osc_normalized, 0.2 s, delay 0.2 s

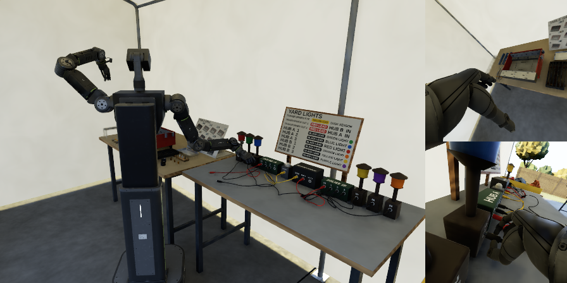R 260 -708 856, 14 -47 -87, -84 -52 14, 6, tips 14 25 90, 17 50 92, 6 37 53, -8 36 47, -18 35 43. L 480 304 1427, 0 0 -100, -100 0 0, 81, tips 13 10 103, 18 -89 104, 3 -90 105, -11 -90 102, -24 -88 86. Base. Camera -1611 -324 1570, 96 -5 -28, -6 -100 0

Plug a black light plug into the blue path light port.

[-0.022, 0.021, 0.001, 0.000, 0.000, 0.000, 0.66, 0.000, 0.012, -0.005, 0.000, 0.000, 0.000, 0.000, 0.006, 0.006, 0.000, -0.006, 0.020, 0.000, -0.013, 0.021, -0.001, 0.002, 0.000, 0.000, 0.000, 0.000, -1.00, 0.000, 0.000, 0.000, 0.000, 0.000, 0.000, 0.000, 0.000, 0.000, 0.000, 0.000, 0.000, 0.000, 0.000, 0.000, 0.000, 0.000, 0.000]
